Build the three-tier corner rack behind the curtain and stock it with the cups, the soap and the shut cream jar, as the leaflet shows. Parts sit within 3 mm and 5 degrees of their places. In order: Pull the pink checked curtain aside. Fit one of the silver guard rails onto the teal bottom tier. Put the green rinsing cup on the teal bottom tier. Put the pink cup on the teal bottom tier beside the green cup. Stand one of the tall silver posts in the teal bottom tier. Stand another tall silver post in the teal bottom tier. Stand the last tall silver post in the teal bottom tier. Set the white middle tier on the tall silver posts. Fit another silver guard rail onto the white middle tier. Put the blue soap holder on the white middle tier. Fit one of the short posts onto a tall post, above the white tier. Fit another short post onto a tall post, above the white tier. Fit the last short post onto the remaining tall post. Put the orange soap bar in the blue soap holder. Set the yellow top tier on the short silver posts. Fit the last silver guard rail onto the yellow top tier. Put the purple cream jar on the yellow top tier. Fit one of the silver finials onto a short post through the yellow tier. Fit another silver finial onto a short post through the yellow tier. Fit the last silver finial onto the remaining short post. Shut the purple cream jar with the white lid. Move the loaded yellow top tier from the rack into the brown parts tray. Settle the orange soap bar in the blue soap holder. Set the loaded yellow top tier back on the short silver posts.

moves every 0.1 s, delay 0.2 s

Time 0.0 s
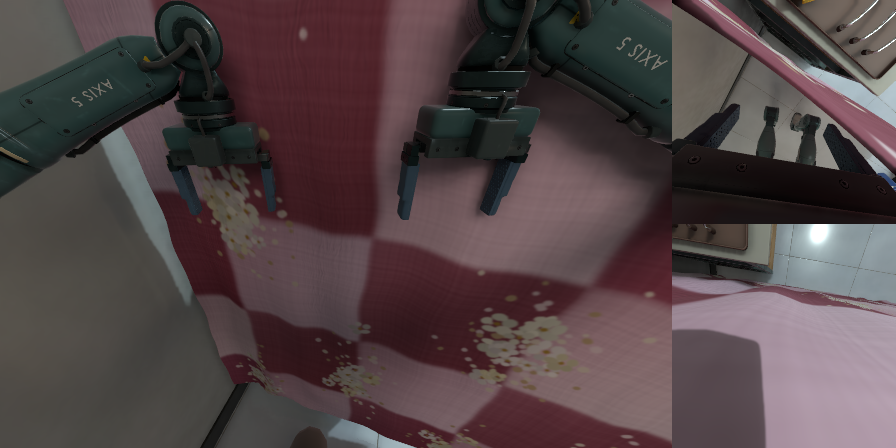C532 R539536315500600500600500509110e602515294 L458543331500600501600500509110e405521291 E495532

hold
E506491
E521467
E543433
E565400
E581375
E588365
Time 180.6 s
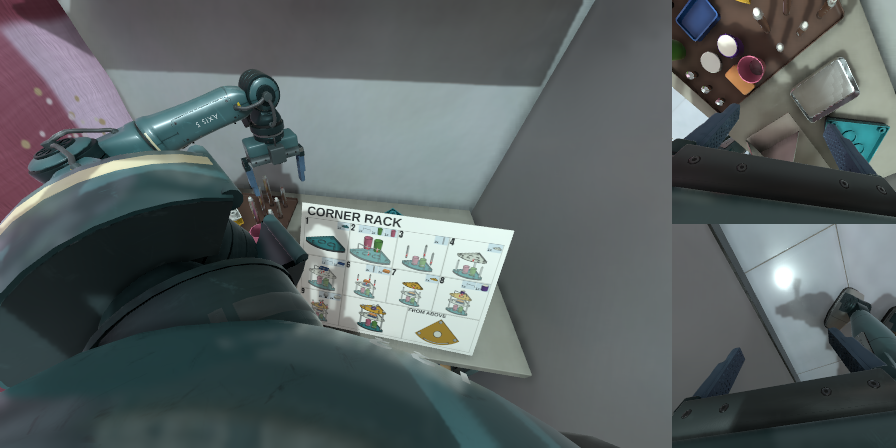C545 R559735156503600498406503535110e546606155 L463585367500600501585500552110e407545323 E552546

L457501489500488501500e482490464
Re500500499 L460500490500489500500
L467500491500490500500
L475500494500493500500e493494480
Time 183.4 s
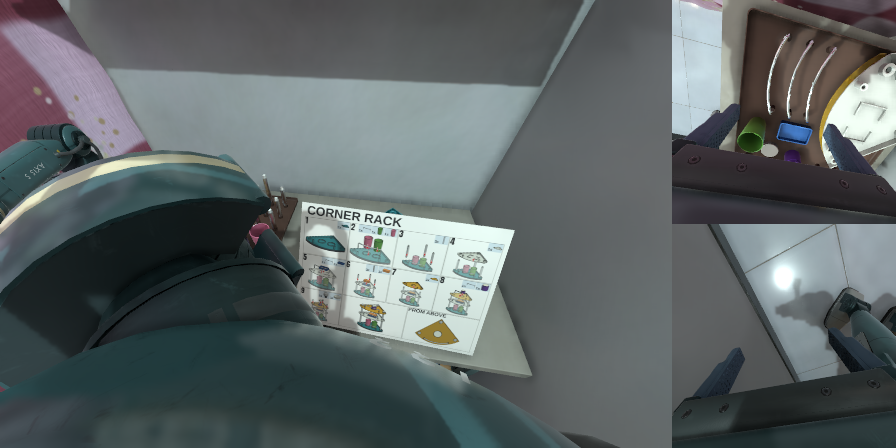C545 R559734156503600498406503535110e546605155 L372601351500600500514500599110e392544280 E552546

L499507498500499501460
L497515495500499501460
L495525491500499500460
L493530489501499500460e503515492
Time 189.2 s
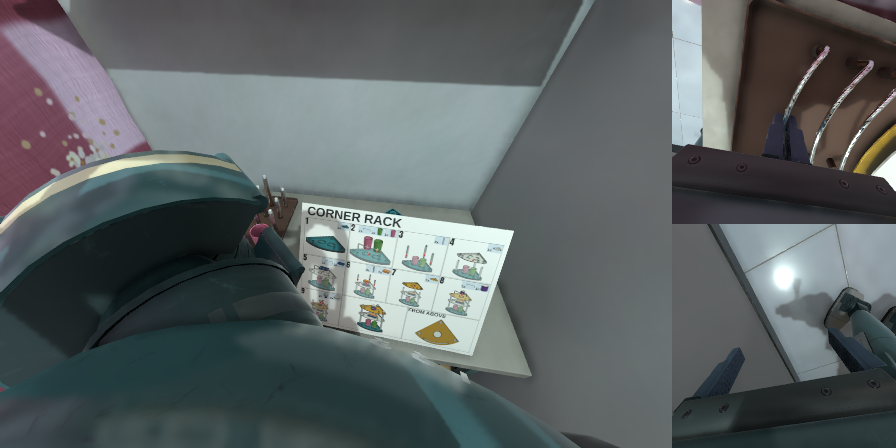C545 R559735156503600498406503535110e547606156 L366634344499600500512500599004e393548281 E552546

L501498501
L500496501
L500494501e499493501
L500494500e499492502
Re499500499 L500494500e499492501
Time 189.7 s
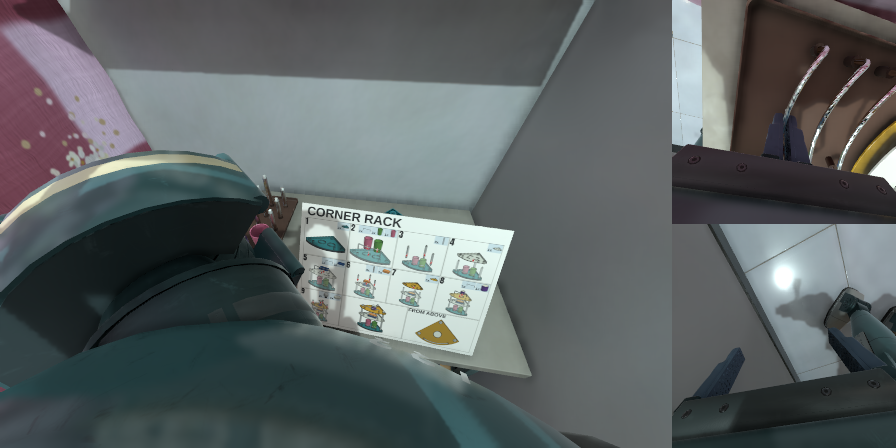C545 R559735156503600498406503535110e547606156 L366633344499600500512500599004e393548281 E552546

L500494500e499493501
L500494500e499494501
Re499500499 L500494500e499494501
L499494500e499494501
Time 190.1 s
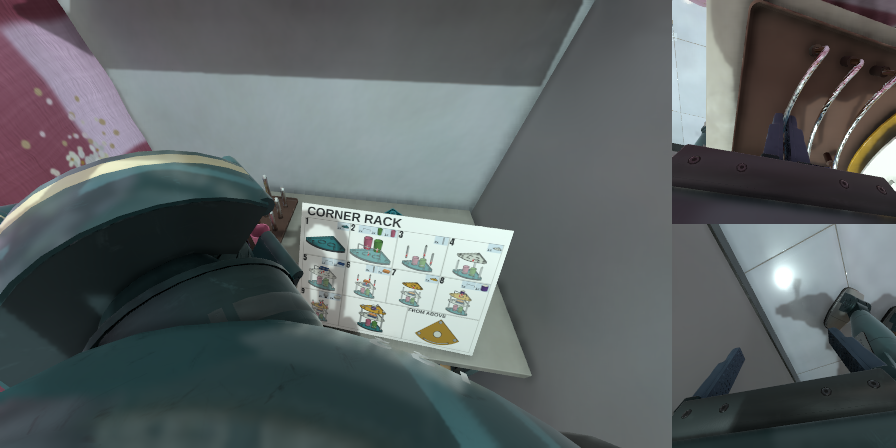C545 R559735156503600498406503535110e547606156 L366631344499600500512500599004e392544282 E552546

L499494500e499493501
L500494500e499493501
L500494500e500493501
L500494500e500494501
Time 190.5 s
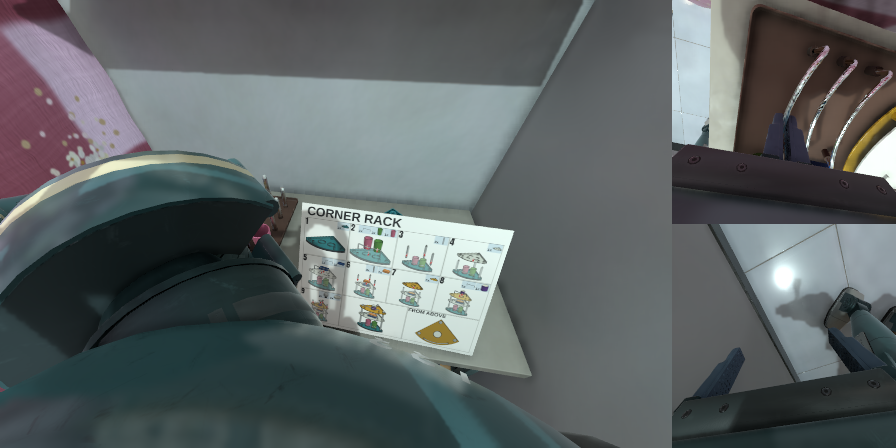C545 R559735156503600498406503534110e546606156 L366628344499600500512500599004e392541282 E552546

Re500500500 L500494500e500494501
L500494500e500494501
L500494500e500494501
hold
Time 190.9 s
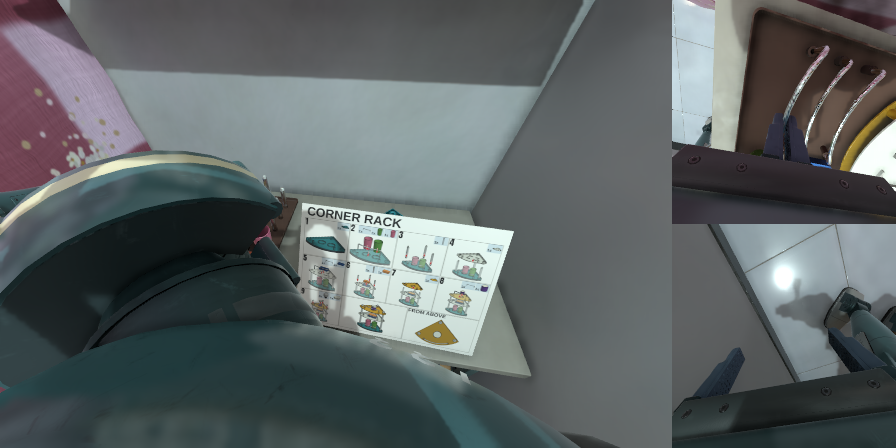C545 R559735156503600498406503535110e547606156 L366626344499600500512500599004e392538282 E552546

L500499500
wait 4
L499500499
hold
hold
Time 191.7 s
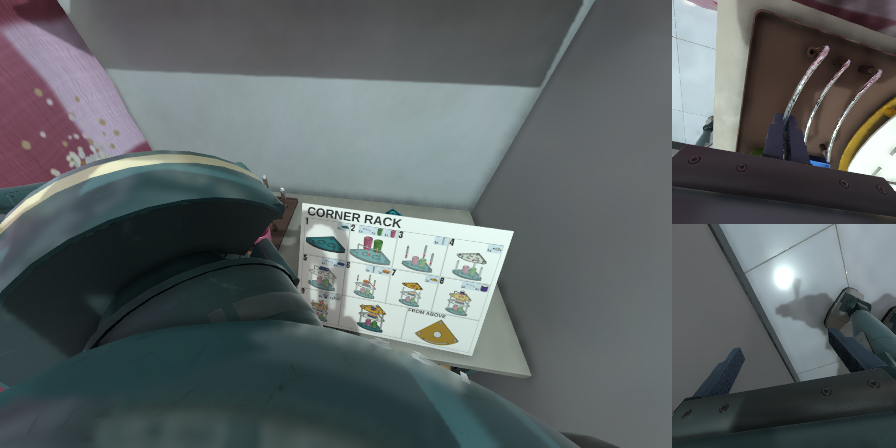C545 R559735156503600498406503535110e547606156 L366625344499600500512500599004e392537282 E552546

hold
L506492503e500489503
L512483505e501478504
L519474507e501472502
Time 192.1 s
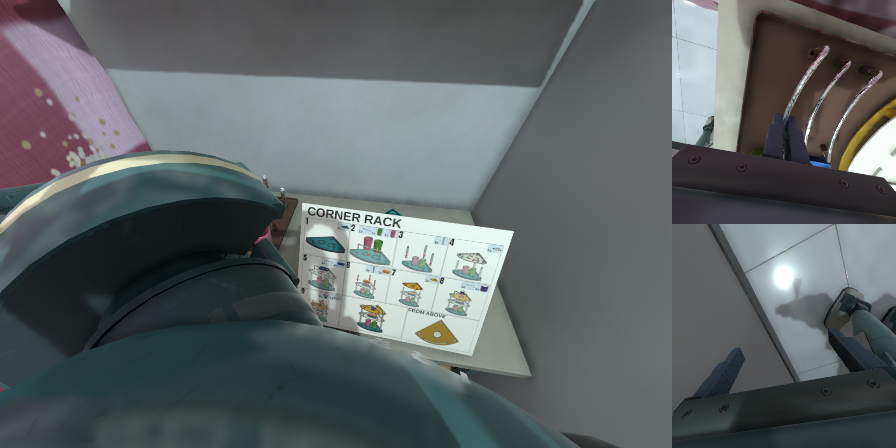C545 R559735156503600498406503535110e547606156 L366625344500600500512500599004e392537282 E552546

L525468509e502474499
L527464510
L527466510
L529471510
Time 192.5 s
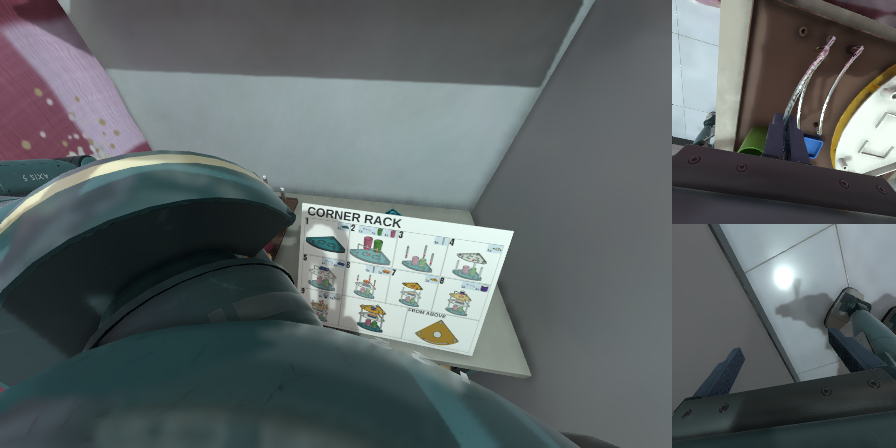C545 R559735156503600498406503534110e547606156 L374613347499600501512500599004e392527283 E552546

L532477510
L535482510
L538486510e503491507
L541489511e503494510
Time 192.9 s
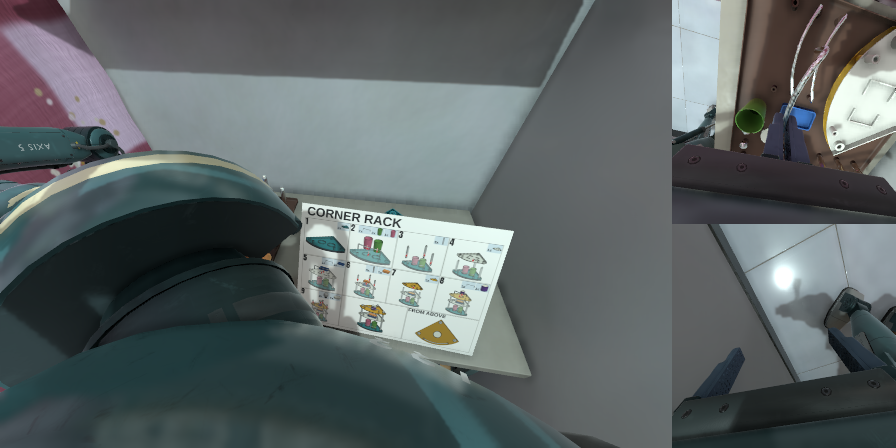C545 R559735156503600498406503535110e547606156 L387601351499600500512500599004e394518283 E552546

L544491512e503494513
L544493512e504495517
L544495512e504497519
L543496512
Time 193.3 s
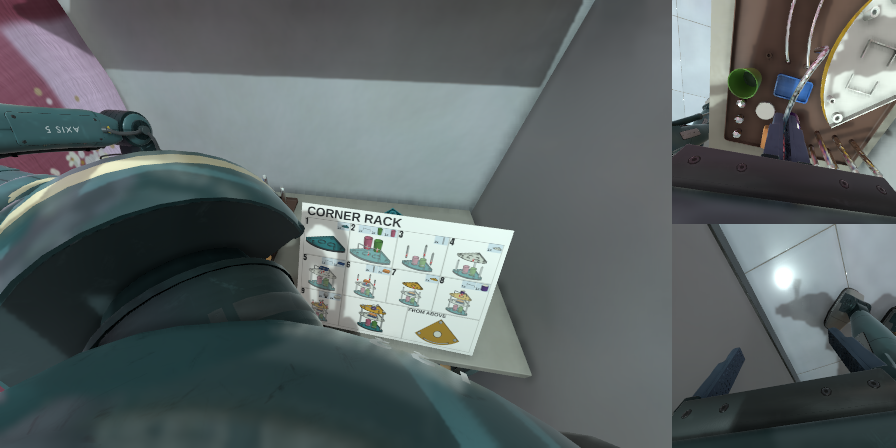C545 R559735156503600498406503535110e546606155 L405596356499600500512500599004e395514287 E552546

L542495512
L543494513
L543494513
L543495513e507506526
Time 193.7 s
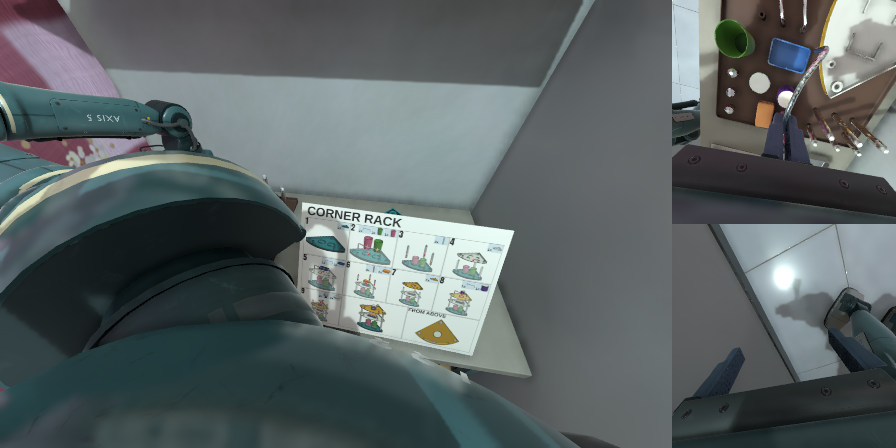C545 R559735156503600498406503534110e546606155 L423594361499600500512500599004e397512295 E552546

L542496511e507509527
Re501500501 L543496509
L545496506
L545496503
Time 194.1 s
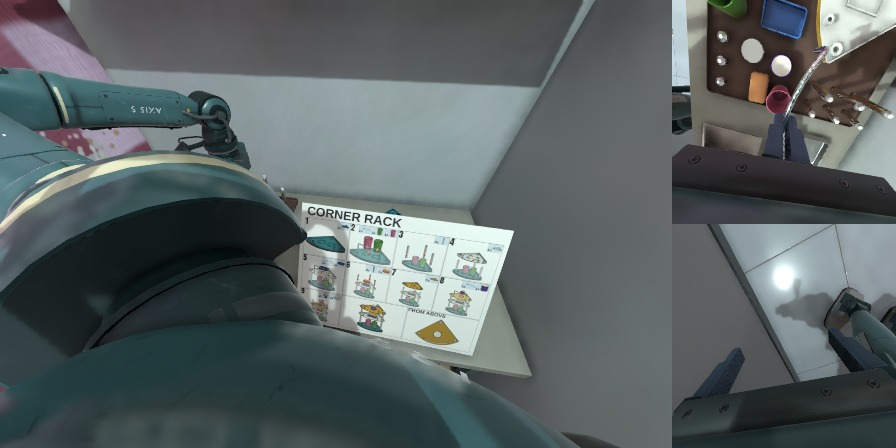C545 R559735156503600498406503535110e547606156 L441592366499600500511500599004e400514306 E552546

L544496502
L544497502
L545499501
L546501498
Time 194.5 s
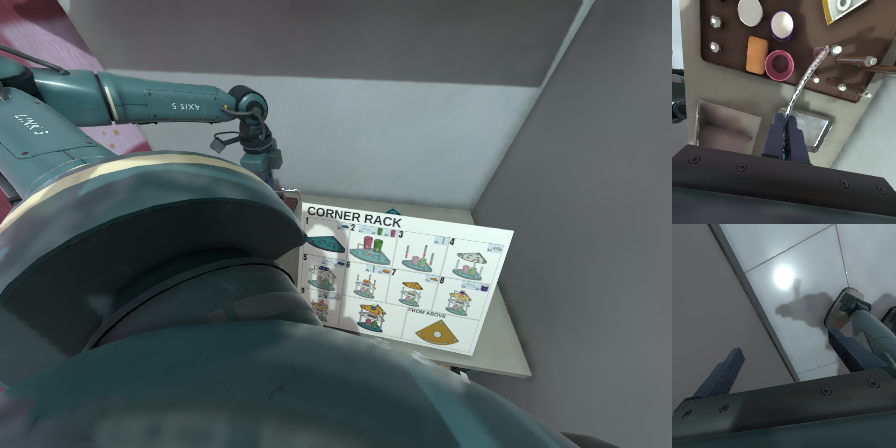C545 R559735156503600498406503534110e547606155 L460591367499600500512500599004e405518318 E552546

L546501496500501499500
L546501495
L545502496
L545502496
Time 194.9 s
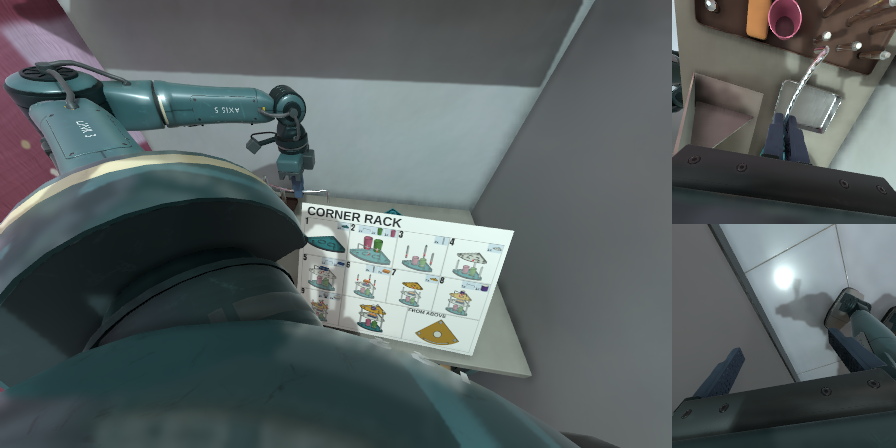C545 R559735156503600498406503535110e547606155 L480591366500600500512500599004e413525330 E552546

L544502496
L544502496
L545502495
L545501495e540520520
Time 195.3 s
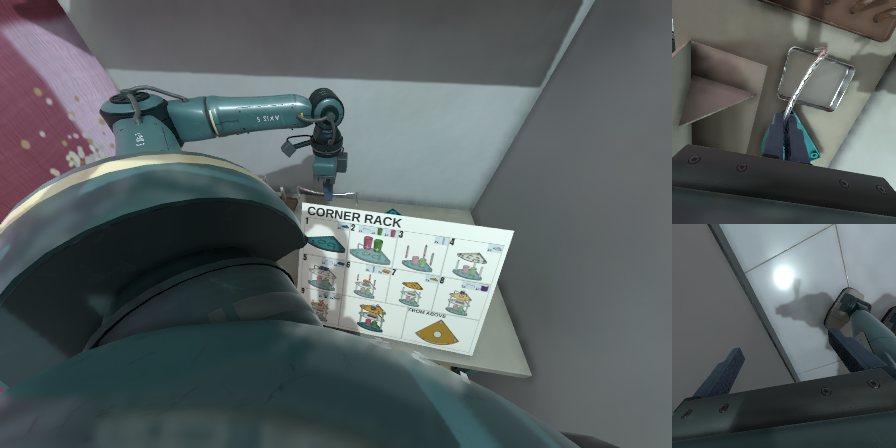C545 R559735156503600498406503535110e547606155 L499592364500600500512500599004e425535341 E552546

L545501495e541516517
L544500494e542514514
L543500493e542513511
L535500495
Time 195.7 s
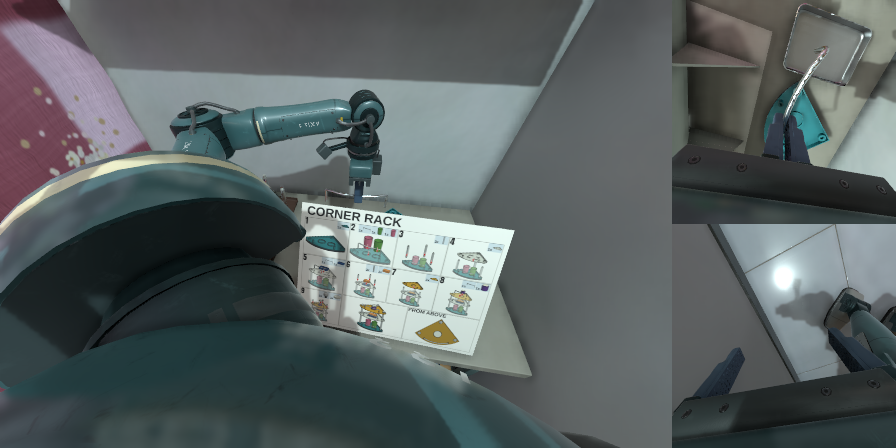C545 R559735156503600498406503535110e546605155 L518592362500600500512500599004e441544349 E552546

L525500497
L513499499
hold
hold
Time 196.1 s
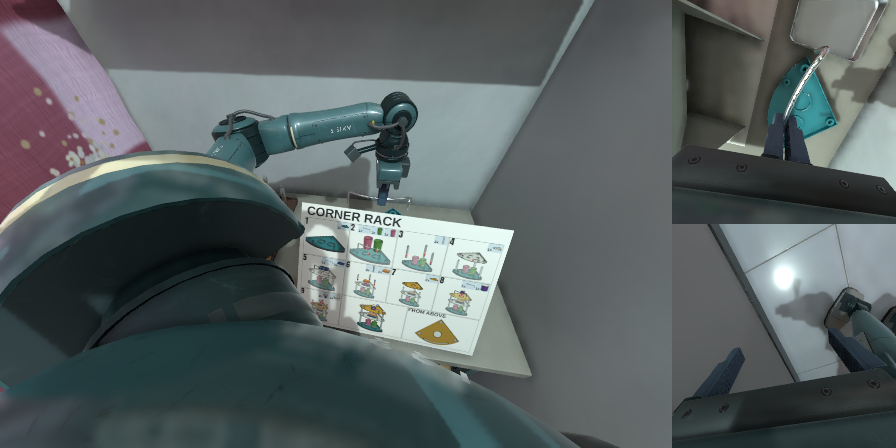C545 R559735156503600498406503535110e546606155 L531592360500600500512500599004e456548353 E552546

hold
Le500496501
Re500500501 Le500488502
Re502500503 Le499482502
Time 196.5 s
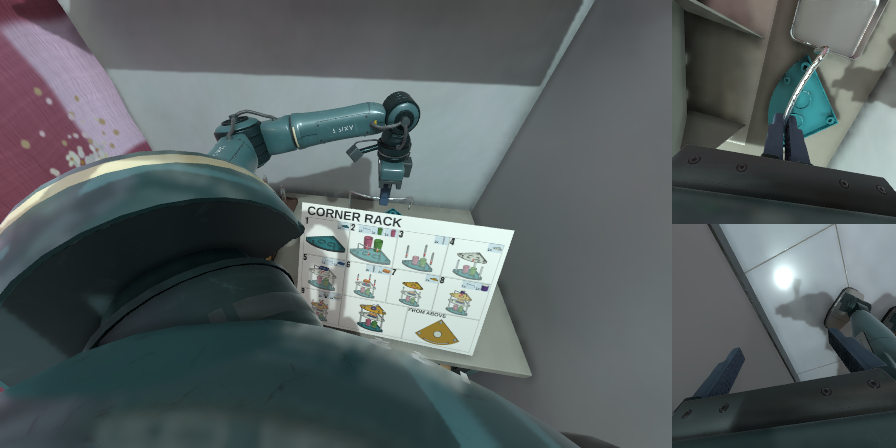C545 R559735156503600498406503535110e546606155 L532592360500600500512500599004e457548353 E552546

L501500500e499476502
Le499478502
Le500483501
Re498500497 Le500482501
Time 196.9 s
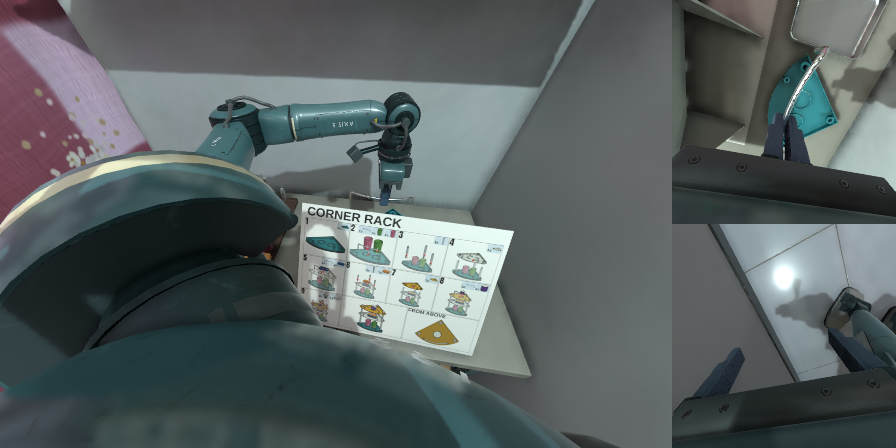C545 R559735156503600498406503535110e547606156 L532592360500600500512500599004e457543354 E552546

Le500482500
Le501482500
Le502482500
Re499500499 Le502482499
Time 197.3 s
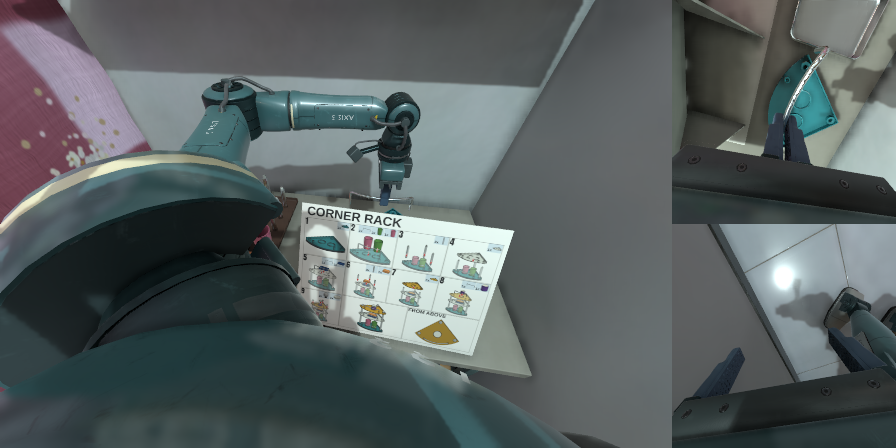C545 R559735156503600498406503535110e547606156 L532592360500600500512500599004e456535354 E552546

Le503482499
Le503481498
Le504480498
Le505480497
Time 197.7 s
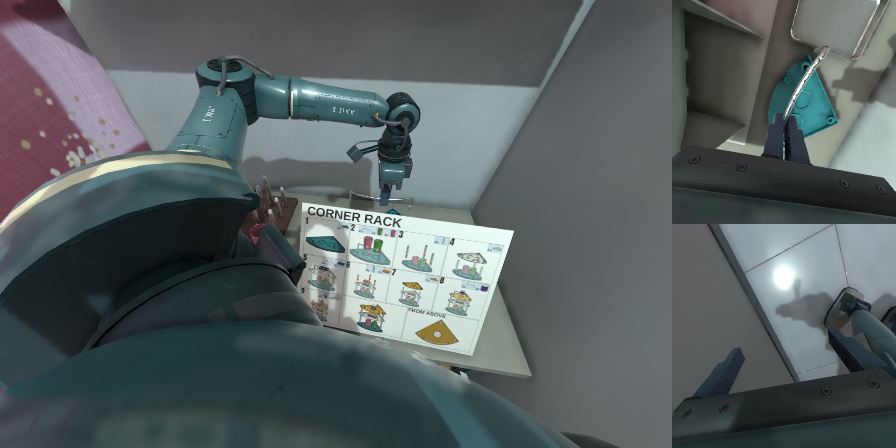C545 R559735156503600498406503535110e547606156 L532592360500600500512500599004e457527354 E552546

hold
Le502493499
L499500500
hold
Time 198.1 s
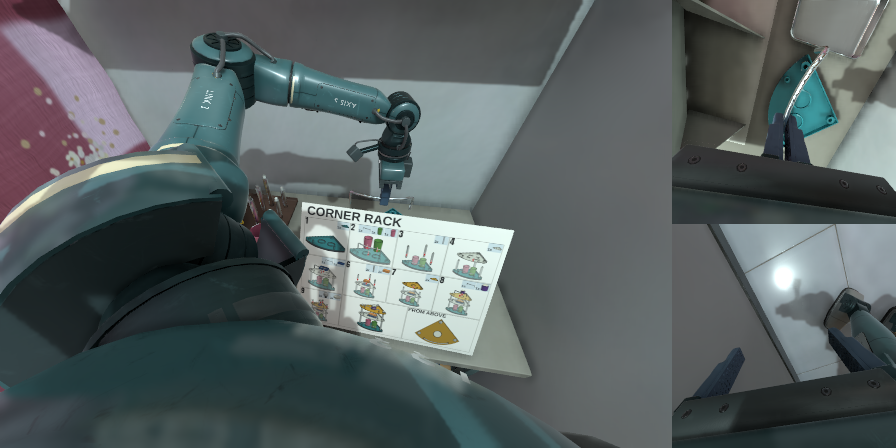C545 R559735156503600498406503535110e546606155 L532592360500600500512500599004e458520353 E552546

hold
L505506498e506505502
L512513495500500501500e513509503
L519521493
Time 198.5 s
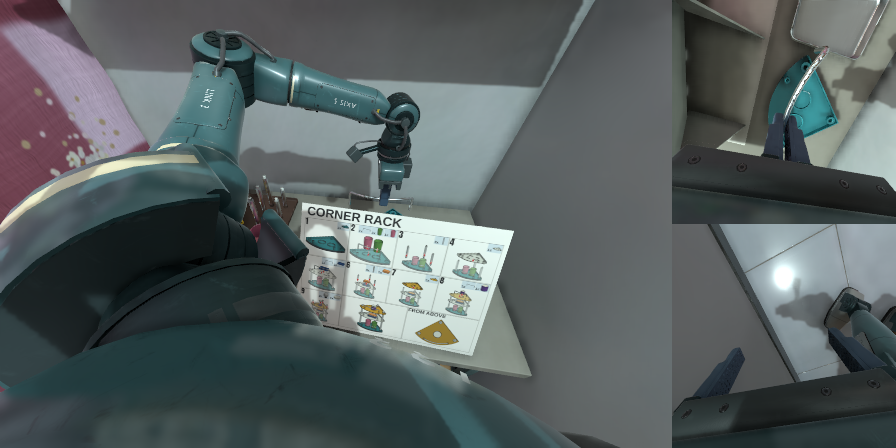C545 R559735156503600498406503535110e547606156 L532592360500600500512500599004e459519353 E552546

L525525491
L527526490
L526527490
L519530493
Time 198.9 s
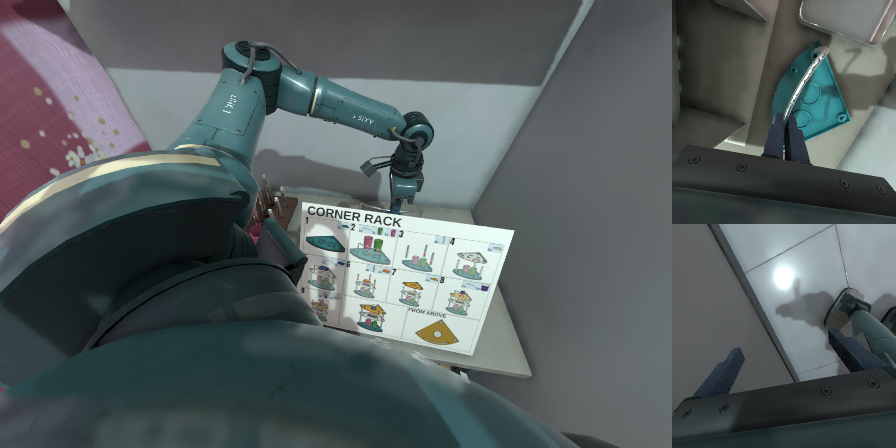C545 R559735156503600498406503535110e546606155 L540601357499600500512500599004e468522354 E552546

L512532497
L506529499
L503523499
L501513499500500500500
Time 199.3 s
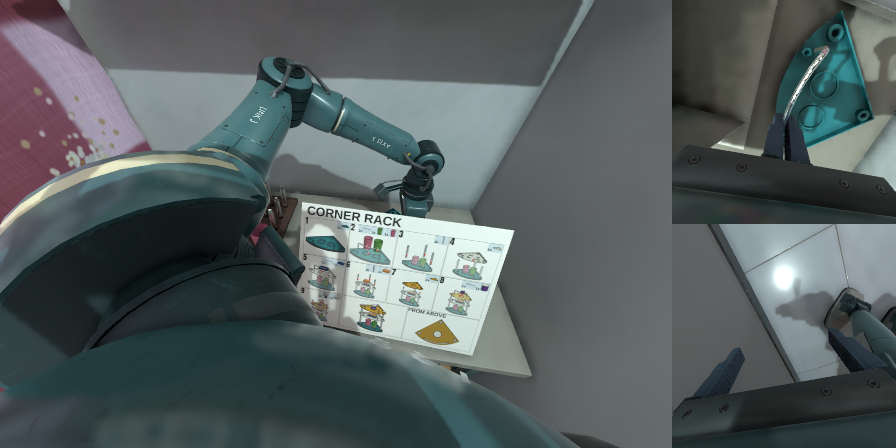C545 R559735156503600498406503535110e546606155 L548614355499600500512500599004e479527354 E552546

hold
hold
L500499500
hold
hold
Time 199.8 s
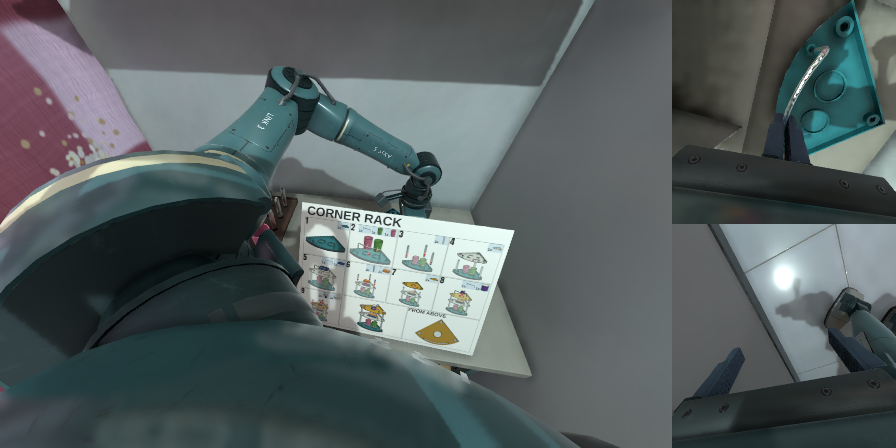C545 R559735156503600498406503535110e546606155 L548619354499600500512500599004e481530354 E552546

L500503499
L499507499
L498511500
L498513500
L499512500500500499500
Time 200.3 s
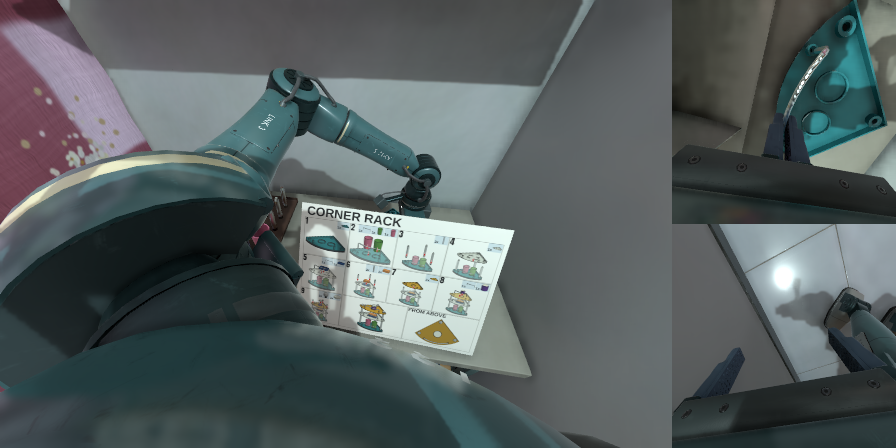C545 R559735156503600498406503535110e546606155 L548621354499600500512500599004e481531354 E552546

L499509500
L499504500
hold
hold
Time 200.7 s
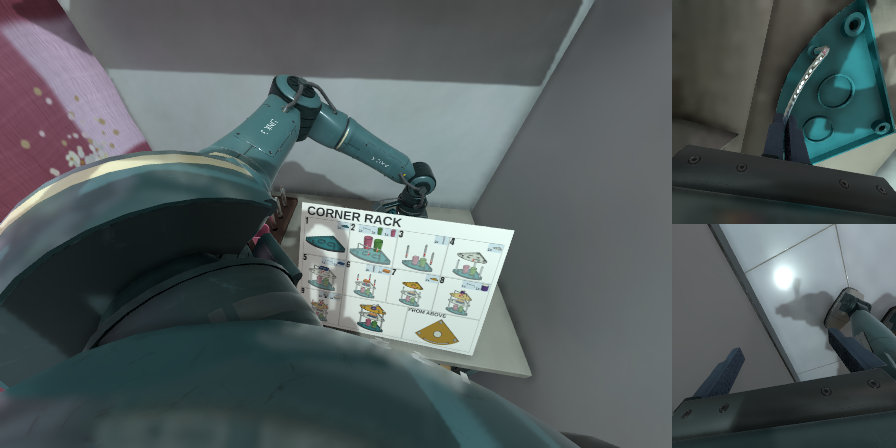C545 R559735156503600498406503535110e546606155 L547625354500600500512500599004e482533354 E552546

hold
L500500500
L500501500
L500502500
L500503500
L500503500
L500504500
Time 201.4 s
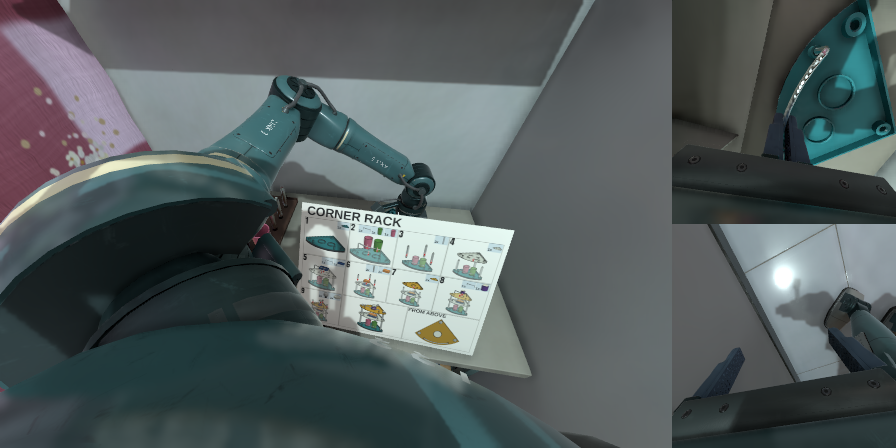C545 R559735156503600498406503535110e546606155 L547626354500600500512500599004e482533354 E552546

L500505500
L500504500
L500502500e503498499
L500502500
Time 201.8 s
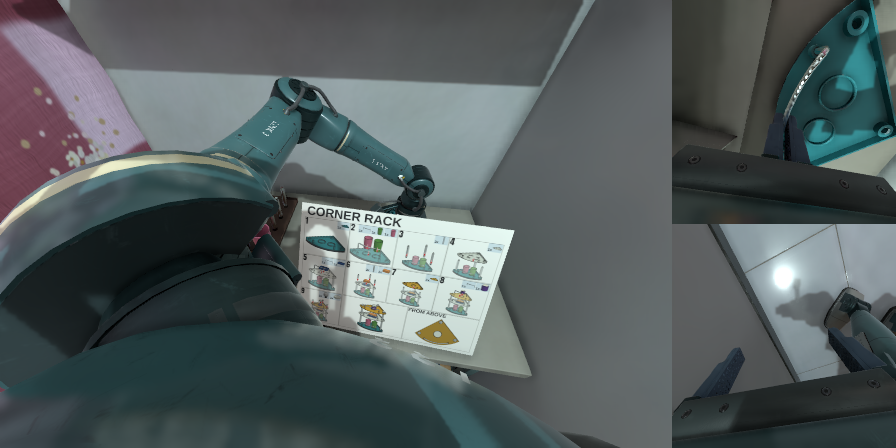C545 R559735156503600498406503535110e546606155 L547627354500600500512500599004e482534354 E552546

L501503499
L500504499
L500504500
L500504500
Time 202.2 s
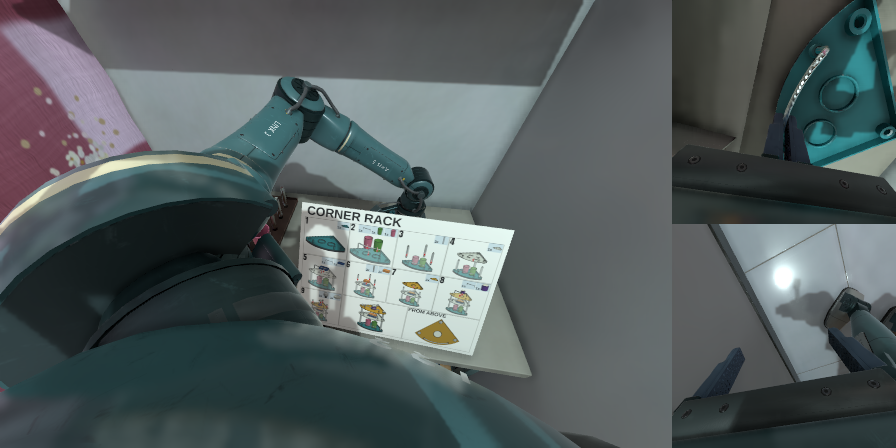C545 R559735156503600498406503535110e546605155 L547628354500600500512500599004e483534354 E552546

L501503500
L501503500
L500504500
L500504500
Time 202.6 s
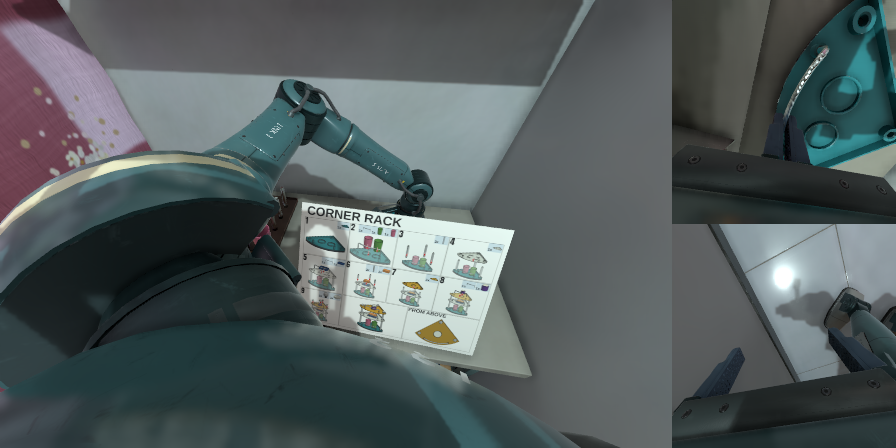C545 R559735156503600498406503535110e546605155 L547630354500600500512500599004e484535353 E552546

L500503500
L500504500
hold
L500500500
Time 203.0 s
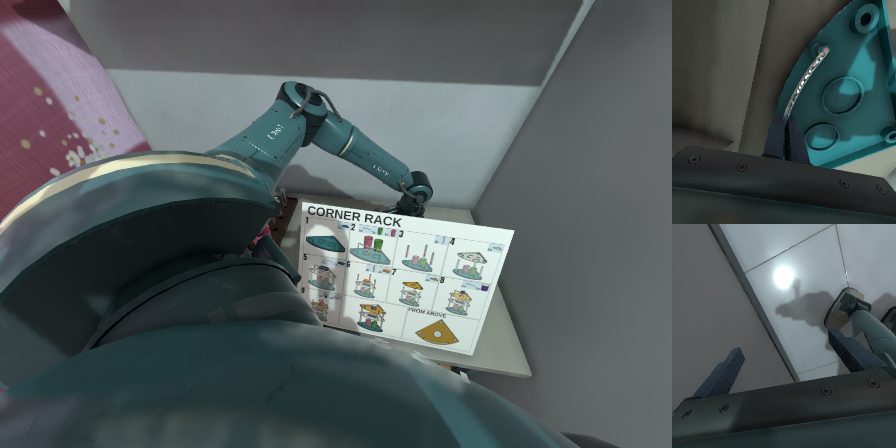C545 R559735156503600498406503535110e546605155 L548631354500600500512500599004e484535354 E552546

hold
hold
hold
hold
hold
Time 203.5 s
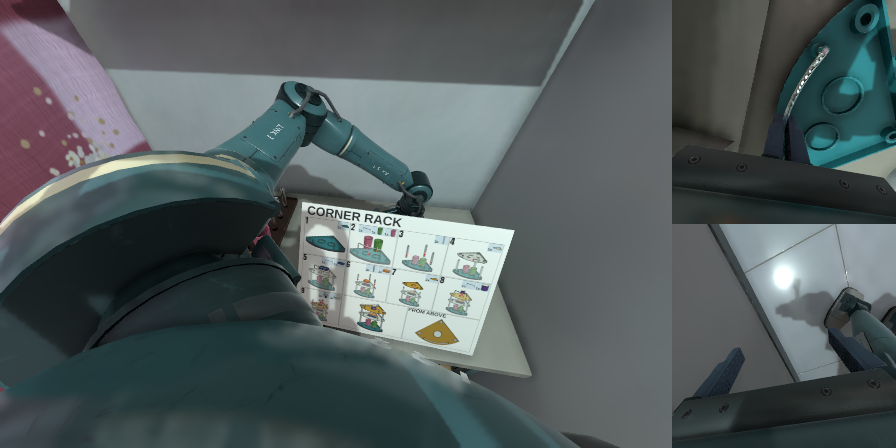C545 R559735156503600498406503535110e546605155 L547631354500600500512500599004e484535353 E552546

L500501499
hold
L499502499
L499503500
L499504500
L499505500
hold
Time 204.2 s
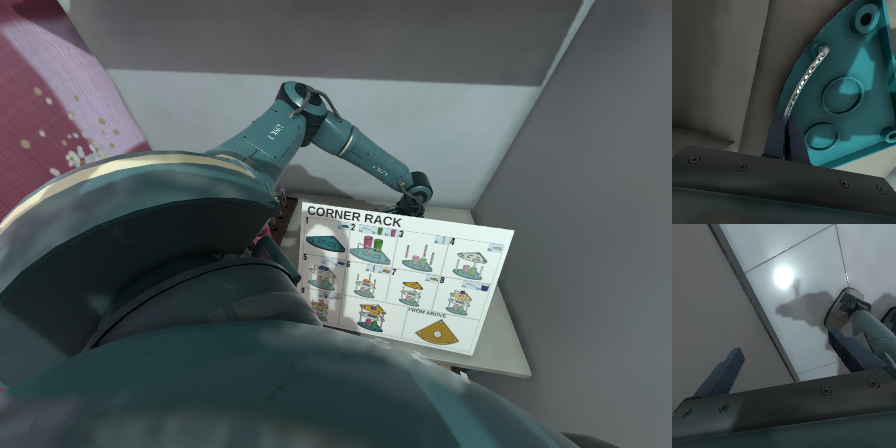C545 R559735156503600498406503535110e546605155 L547631354500600500512500599004e484535354 E552546

L499506500
L499507500
hold
L499508499
L499509499
L499510499
L499511499
L499512499
L501501501
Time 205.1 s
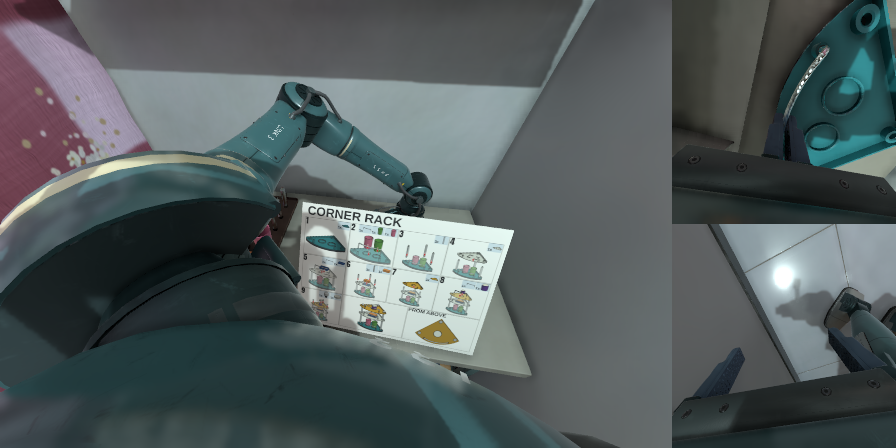C545 R559735156503600498406503535110e546606155 L548631354500600501512499599004e484536354 E552546

L500501500
hold
hold
hold
hold
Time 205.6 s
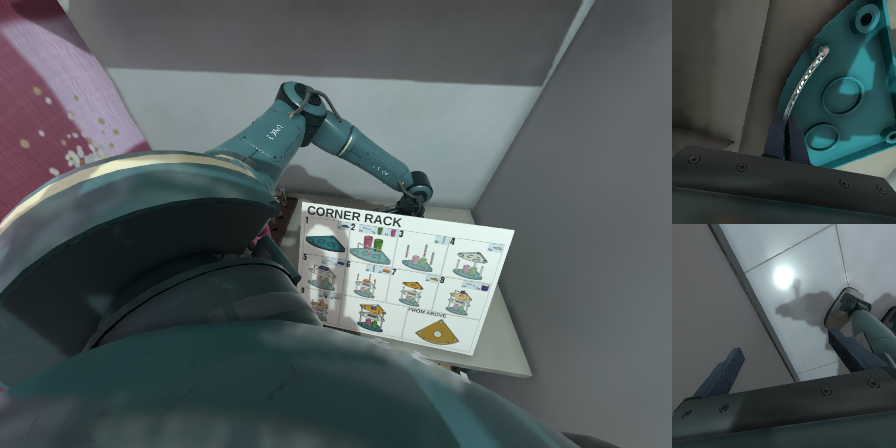C545 R559735156503600498406503535110e546605155 L547631354500600500512500599004e484536354 E552546

hold
L500501499
L500500499
L499499499
L499498499
hold
L500497499
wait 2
